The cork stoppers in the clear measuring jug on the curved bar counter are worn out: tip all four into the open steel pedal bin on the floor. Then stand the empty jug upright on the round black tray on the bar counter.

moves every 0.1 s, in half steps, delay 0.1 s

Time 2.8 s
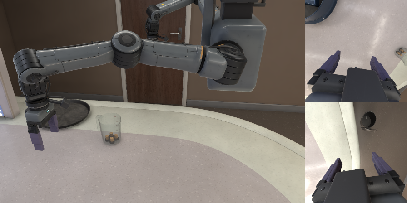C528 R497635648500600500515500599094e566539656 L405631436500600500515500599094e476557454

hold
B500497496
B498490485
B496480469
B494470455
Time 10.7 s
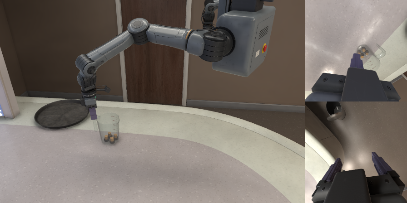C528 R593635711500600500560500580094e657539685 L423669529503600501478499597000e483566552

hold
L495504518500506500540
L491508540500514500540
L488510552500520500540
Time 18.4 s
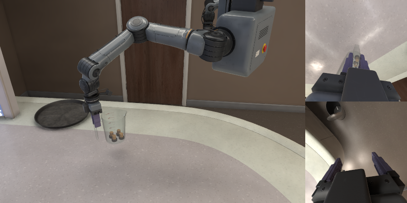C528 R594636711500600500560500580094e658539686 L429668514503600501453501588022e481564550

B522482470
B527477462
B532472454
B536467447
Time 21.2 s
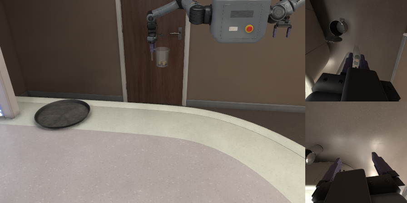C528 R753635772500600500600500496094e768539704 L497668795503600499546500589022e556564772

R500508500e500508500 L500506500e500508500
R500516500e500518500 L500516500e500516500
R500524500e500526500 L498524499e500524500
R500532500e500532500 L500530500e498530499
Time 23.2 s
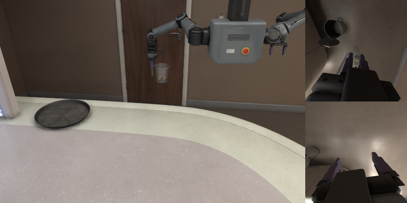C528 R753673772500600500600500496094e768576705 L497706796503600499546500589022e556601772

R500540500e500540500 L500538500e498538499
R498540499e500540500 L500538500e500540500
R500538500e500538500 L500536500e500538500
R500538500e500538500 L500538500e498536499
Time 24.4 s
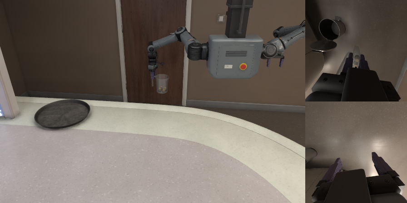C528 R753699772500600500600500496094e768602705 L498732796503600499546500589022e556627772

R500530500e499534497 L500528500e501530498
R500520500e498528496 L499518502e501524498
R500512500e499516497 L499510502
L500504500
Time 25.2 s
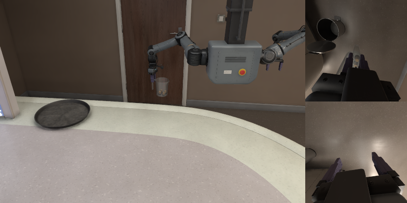C528 R753706772500600500600500496094e768610704 L498739796503600498546500589022e556635772

R500504500 L500502500
R500510500e500510500 L500508500e500508500
R500520500e500520500 L500518500e500518500
R498528499e500528500 L500526500e500526500
R500534500e500534500 L500532500e500532500
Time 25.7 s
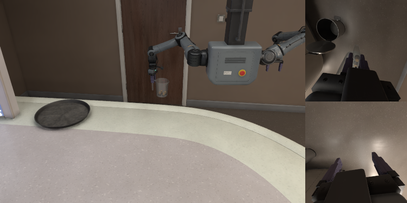C528 R753709772500600500600500496094e768612704 L498741796503600499546500589022e556637772

R500540500e500540500 L500540500e498538499
R500548500e502544501 L500548500e497544501
R500550500e501542503 L500548500e497546501
R500544500e500540500 L500542500e500540500
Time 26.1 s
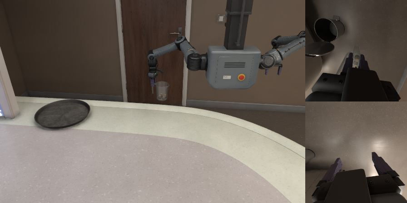C528 R753718772500600500600500496094e768621704 L498750796503600498546500589022e556646772

R499540502e500542500 L500538500e500540500
R499540502e500542500 L500538500e500540500
R500542500e500542500 L500540500e498540499
R500542500e500542500 L500540500e498540499
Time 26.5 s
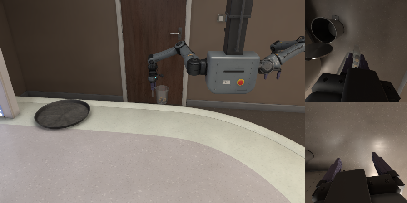C528 R753728772500600500600500496094e768630705 L498760796503600498546500589022e556656772

R500542500e500542500 L500542500e498542499
R500540500e501542498 L500540500e500540500
R500540500e500540500 L500540500e500540500
R500540500e500540500 L500538500e500538500
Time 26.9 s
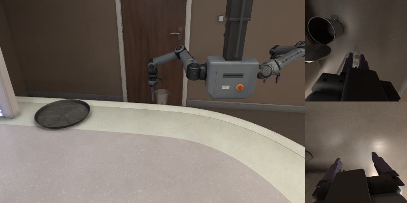C528 R753737772500600500600500496094e768640705 L498769796503600498546500589022e556665772

R500542500e500542500 L500540500e498540499
R499540502e500542500 L500538500e498540499
R500540500e500542500 L500540500e498540499
R500542500e500542500 L499542502e498540499
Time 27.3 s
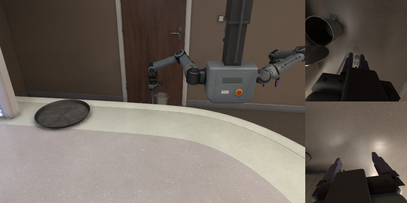C528 R753746772500600500600500496094e768649705 L498779795503600498546500589022e556674772

R500544500e500542500 L500542500e498542499
R500544500e500542500 L500542500e500542500
R500542500e500542500 L500540500e500540500
R500540500e500542500 L500538500e500540500
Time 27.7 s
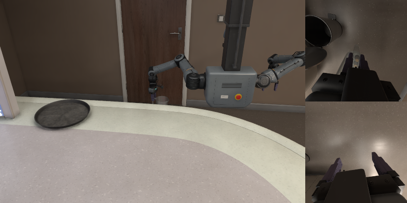C528 R753756772500600500600500496094e768658705 L497788796503600498546500589022e556684772

R499540502e500542500 L500540500e500540500
R499542502e500542500 L500542500e498540499
R500542500e500542500 L500540500e498540499
R500542500e500542500 L500540500e500542500
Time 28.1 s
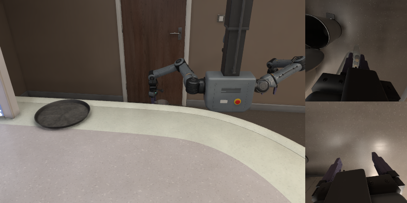C528 R753765772500600500600500496094e768668705 L498798796503600498546500589022e556693772

R500540500e500542500 L500540500e500542500
R500538500e501540498 L500538500e500538500
R500532500e499536497 L500530500e500532500
R500526500e499530497 L499522502e501526498
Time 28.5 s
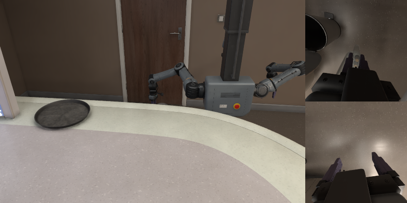C528 R753774772500600500600500496094e768677704 L498807795503600498546500589022e556702773

R500516500e498520499 L499516502e500518500
R499506502
L500502500
hold
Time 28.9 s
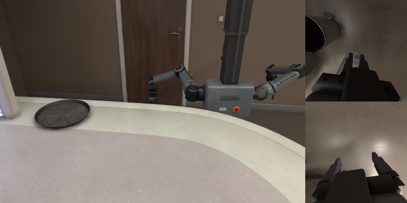C528 R753777772500600500600500496094e768681704 L497810796503600498546500589022e556706772

hold
hold
L477498476501494503500
R500502500 L455494452502488508500
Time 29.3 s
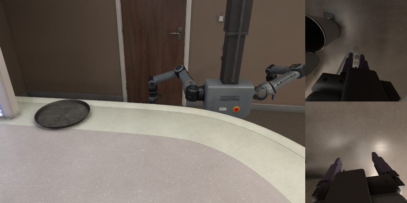C528 R753777772500600500600500496094e768681704 L497810795503600499546500589022e556706772

L441492432503484514500
L435492423504482517500
L432492417503480518500e496500500
R500500500 L433492415502478520500e489502498
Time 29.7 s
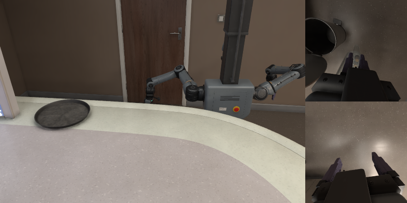C528 R753778772500600500600500496094e768681704 L483809780491600502534502594022e556707772

L434492413503476521500e491504499
L437494410502476523500e487514499
L438496408499476523500e488518500
L440498407498476525500e488524500
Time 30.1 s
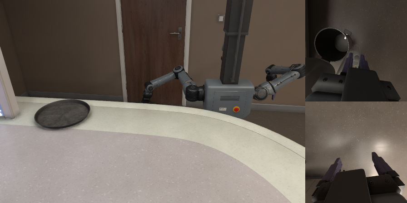C528 R753778772500600500600500496094e768681704 L469807760474596500516504599022e553708772

L445498408498476525500e493526500
L451498409496474526500e493532500
L457498411494474525500e497536501
L461500416494474525500e499536502
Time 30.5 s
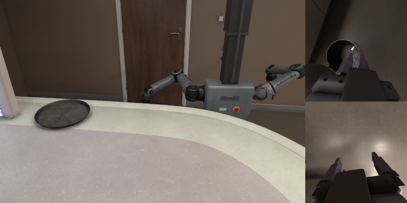C528 R753777772500600500600500496094e768682704 L457807740456589492495507600022e551714772

L467504422493474526500e504542500
L472504428490476527500e512546500
L481502433490476527500e517548499
L487506439488476526500e518550497
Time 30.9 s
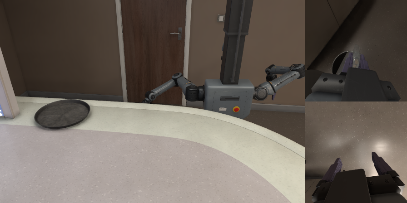C528 R753778772500600500600500496094e768682704 L450808722441578477475510596022e552724772

L489506446487476525500e519550496
L492506452487476525500e518546495
L497506460485476524500
L503504466484478525500
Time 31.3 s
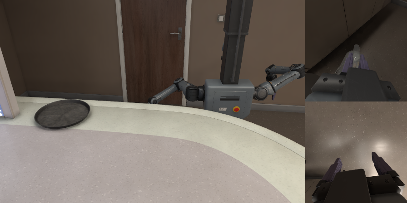C528 R753778772500600500600500496094e768681704 L448809710434562458455512589022e555735771

L507506474482478524500
L511506479481478523500
L512504489481480523500
L515502495479480522500
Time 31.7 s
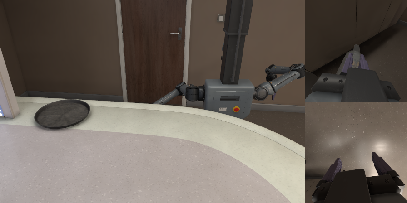C528 R753778772500600500600500496094e768681704 L449810705433542439438514578022e560744769

L518500505476482523500
L523498512476484523500
L528496520476486523500
L529494528473490523500
